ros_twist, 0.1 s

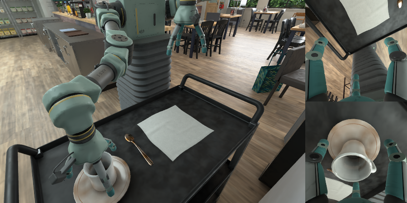R 568 -541 869, 0 0 -100, -100 -3 0, 142, tips 0 -80 147, 70 41 147, -71 40 147. L 447 -71 1110, 0 0 -100, 0 -100 0, 142, tips 0 82 147, 71 -41 147, -71 -41 147. Camera 861 -554 1279, -65 49 -57, 62 79 -2

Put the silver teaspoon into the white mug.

right_twist: {linear: {x: 0.000, y: -0.001, z: 0.004}, angular: {x: 0.00, y: 0.00, z: 0.00}}
right_gripper: {position: 0.142}
right_thumb: {thumb_x: 0.000, thumb_y: 0.020, thumb_z: 0.003}
right_index: {index_x: -0.006, index_y: -0.011, index_z: -0.001}
right_middle: {middle_x: 0.000, middle_y: 0.000, middle_z: 0.000}
left_twist: {linear: {x: 0.000, y: 0.000, z: 0.000}, angular: {x: 0.00, y: 0.00, z: 0.00}}
left_gripper: {position: 0.142}
left_thumb: {thumb_x: 0.000, thumb_y: 0.000, thumb_z: 0.000}
left_index: {index_x: 0.000, index_y: 0.000, index_z: 0.000}
left_middle: {middle_x: 0.000, middle_y: 0.000, middle_z: 0.000}
